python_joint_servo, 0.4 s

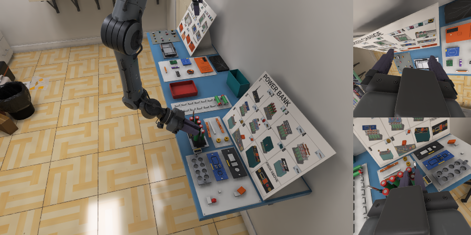R joints -34 28 -45 56 65 11 68, 112 -439 911, 83 -31 -47, -35 -94 0, 17. L joints -24 29 -12 125 5 -90 -8, 325 330 1114, 20 30 -93, -41 -84 -35, 94. Torso joints 756. Base. Camera -84 -1002 1622, 14 67 -73, 98 -20 0
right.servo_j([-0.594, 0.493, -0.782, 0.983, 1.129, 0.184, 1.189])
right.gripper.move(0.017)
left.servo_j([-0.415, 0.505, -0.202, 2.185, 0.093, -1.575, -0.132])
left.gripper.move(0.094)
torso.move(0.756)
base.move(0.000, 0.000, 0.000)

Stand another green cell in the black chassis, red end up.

right.servo_j([-0.594, 0.494, -0.782, 0.985, 1.127, 0.182, 1.187])
right.gripper.move(0.032)
